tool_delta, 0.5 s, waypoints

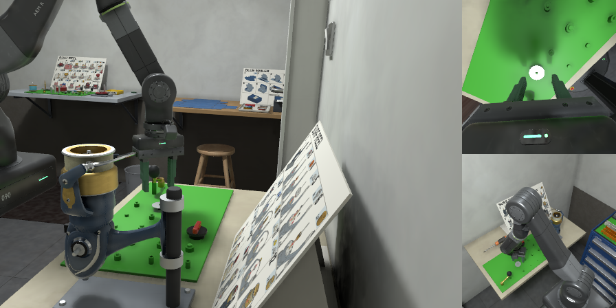R -160 309 881, 0 100 -1, -85 -1 -53, 53. Base. Camera 373, 1 25 97, 100 -5 0

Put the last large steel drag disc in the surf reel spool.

R496494545501500500500 B500500500
